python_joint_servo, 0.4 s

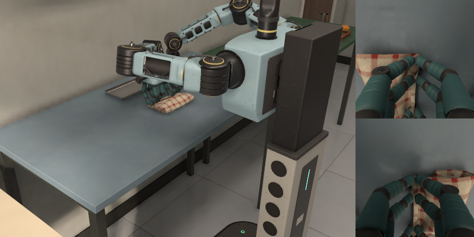R joints 109 10 -126 79 -63 64 53, 513 -46 26, -1 0 -100, -100 -6 1, 0, tips 18 -7 132, 19 8 132, -19 7 133, -19 -8 132. L joints 93 24 -102 85 -86 79 63, 507 79 25, -1 0 -100, 100 6 -1, 0, tips 19 8 132, 19 -7 132, -19 -7 132, -19 9 132. Torso joints 649. Base. Camera -588 1058 715, 62 -63 -47, -72 -70 0
right.servo_j([1.900, 0.178, -2.199, 1.373, -1.093, 1.124, 0.917])
right.gripper.move(0.000)
right.move_thumb(0.018, -0.007, 0.132)
right.move_index(0.019, 0.008, 0.132)
right.move_middle(-0.019, 0.007, 0.133)
right.move_ring(-0.019, -0.008, 0.132)
left.servo_j([1.617, 0.422, -1.785, 1.479, -1.508, 1.385, 1.106])
left.gripper.move(0.000)
left.move_thumb(0.019, 0.008, 0.132)
left.move_index(0.019, -0.007, 0.132)
left.move_middle(-0.019, -0.007, 0.132)
left.move_ring(-0.019, 0.009, 0.132)
torso.move(0.649)
base.move(0.000, 0.000, 0.000)

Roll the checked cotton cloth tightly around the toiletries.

right.servo_j([1.893, 0.176, -2.204, 1.369, -1.101, 1.114, 0.918])
right.move_thumb(0.018, 0.016, 0.118)
right.move_index(0.019, -0.026, 0.109)
right.move_middle(-0.019, -0.027, 0.109)
right.move_ring(-0.019, 0.024, 0.110)
left.servo_j([1.609, 0.420, -1.789, 1.476, -1.517, 1.374, 1.105])
left.move_thumb(0.019, -0.015, 0.119)
left.move_index(0.019, 0.027, 0.109)
left.move_middle(-0.019, 0.026, 0.110)
left.move_ring(-0.019, -0.024, 0.110)
